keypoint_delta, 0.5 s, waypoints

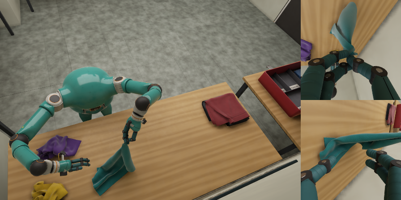R -283 1128 284, 71 67 23, 64 -75 20, 60, tips 0 -39 145, 12 38 147, -12 38 147. L -44 981 383, -30 81 -50, 58 -26 -77, 0, tips 0 0 143, 12 -12 145, -12 5 143. Base. Camera 2130, 7 83 55, 100 -8 0

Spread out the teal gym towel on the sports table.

R495503498508492511496495514t500500500i500500500m500500500 L503489506497496495492498502t500478485i500519491m500514491 B500500500
